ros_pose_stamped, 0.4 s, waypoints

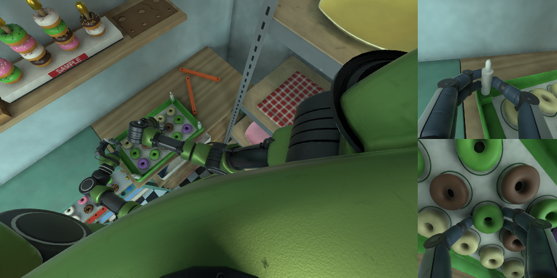R 470 119 22, 0 0 -100, -90 43 0, 46, tips 0 -31 145, 12 32 146, -12 31 146. L 507 343 66, 96 0 -29, 0 -100 0, 11, tips 0 13 143, 12 -14 146, -12 -15 146. Base. Camera 81 -18 849, 31 -12 -94, -37 -93 0
right_pose: {position: {x: 0.4700, y: 0.1194, z: 0.0221}, orientation: {x: -0.535, y: 0.845, z: 0.000, w: 0.000}}
right_gripper: {position: 0.0457}
right_thumb: {thumb_x: 0.0000, thumb_y: -0.0314, thumb_z: 0.1449}
right_index: {index_x: 0.0115, index_y: 0.0316, index_z: 0.1460}
right_middle: {middle_x: -0.0115, middle_y: 0.0311, middle_z: 0.1460}
left_pose: {position: {x: 0.5074, y: 0.3433, z: 0.0657}, orientation: {x: 0.803, y: -0.001, z: 0.596, w: 0.000}}
left_gripper: {position: 0.0107}
left_thumb: {thumb_x: 0.0000, thumb_y: 0.0132, thumb_z: 0.1435}
left_index: {index_x: 0.0115, index_y: -0.0139, index_z: 0.1463}
left_middle: {middle_x: -0.0115, middle_y: -0.0152, middle_z: 0.1460}
base: {forward: 0.0000, left: 0.0000, turn_left: 0.000}

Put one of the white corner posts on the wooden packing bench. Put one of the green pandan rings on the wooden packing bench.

right_pose: {position: {x: 0.4693, y: 0.1188, z: 0.0164}, orientation: {x: -0.535, y: 0.845, z: -0.001, w: 0.000}}
right_gripper: {position: 0.0303}
right_thumb: {thumb_x: 0.0000, thumb_y: -0.0184, thumb_z: 0.1420}
right_index: {index_x: 0.0115, index_y: 0.0216, index_z: 0.1450}
right_middle: {middle_x: -0.0115, middle_y: 0.0222, middle_z: 0.1450}
left_pose: {position: {x: 0.5115, y: 0.3445, z: 0.1008}, orientation: {x: 0.830, y: 0.024, z: 0.557, w: 0.002}}
left_gripper: {position: 0.0000}
left_thumb: {thumb_x: 0.0000, thumb_y: -0.0089, thumb_z: 0.1323}
left_index: {index_x: 0.0115, index_y: 0.0091, index_z: 0.1363}
left_middle: {middle_x: -0.0115, middle_y: 0.0066, middle_z: 0.1362}
base: {forward: 0.0001, left: -0.0002, turn_left: 0.000}
